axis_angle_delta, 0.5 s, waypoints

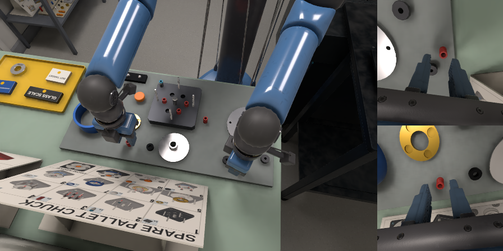R 650 -217 58, 0 0 -100, -9 100 0, 32. L 634 102 59, 0 0 -100, 97 -22 0, 32. Base. Camera 853 40 659, -44 -14 -89, -29 96 -1

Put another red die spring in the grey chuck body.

right position: -0.1 0.0 0.1; rotation: 0.49 -0.87 0.11 0.1
left position: 0.6 1.0 0.0; rotation: -0.02 0.06 -1.00 2.0
base: 0.0 0.0 0.0
